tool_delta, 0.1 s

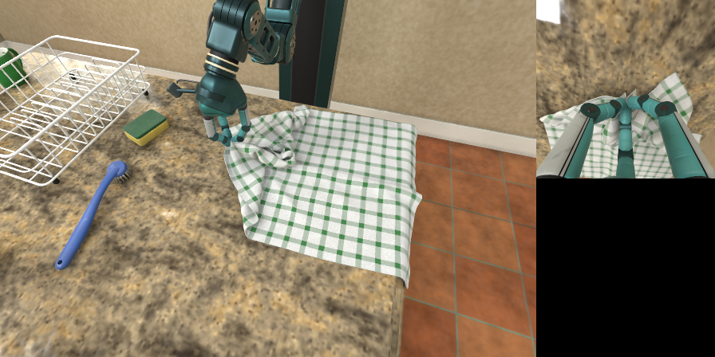R -102 434 454, 0 100 0, 61 0 79, 2, tips 0 -7 152, 10 6 151, -8 5 152. Camera 498, -3 79 61, 100 4 0

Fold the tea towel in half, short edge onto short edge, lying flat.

R503496489500500501534t500529479i467482472m534480468
